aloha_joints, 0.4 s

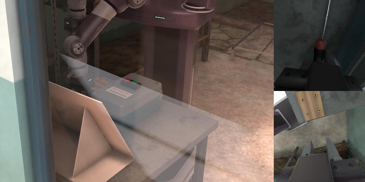R joints 0 7 47 110 -1 15 -74, 338 -192 148, 0 0 -100, 96 -27 0, 41. L joints -29 77 16 38 -9 52 -155, 539 -40 20, 2 13 -99, 16 98 14, 33. Torso joints 729. Base. Camera 1723 765 827, -79 -40 -46, -46 89 2
[-0.499, 1.350, 0.273, 0.664, -0.164, 0.904, -2.699, 0.35, 0.006, 0.130, 0.822, 1.921, -0.021, 0.263, -1.284, 0.44, 0.729, 0.000, 0.000, 0.000]

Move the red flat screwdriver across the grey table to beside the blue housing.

[-0.498, 1.351, 0.275, 0.665, -0.164, 0.902, -2.700, 0.51, 0.006, 0.130, 0.822, 1.921, -0.021, 0.264, -1.284, 0.44, 0.729, 0.000, 0.000, 0.000]
